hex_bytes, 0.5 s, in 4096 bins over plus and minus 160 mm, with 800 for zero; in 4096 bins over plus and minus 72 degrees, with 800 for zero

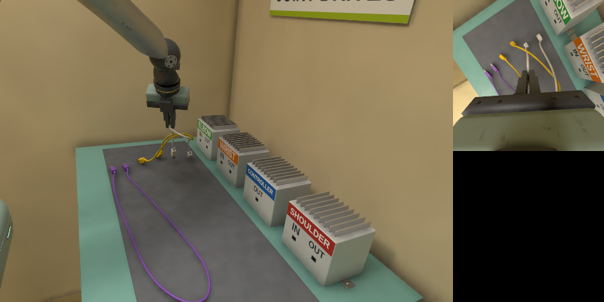R -144 303 854, 0 92 38, 100 0 0, 4. Camera 484, 3 41 91, 100 -8 0

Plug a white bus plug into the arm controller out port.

9F682D30D7EB83F822FFF
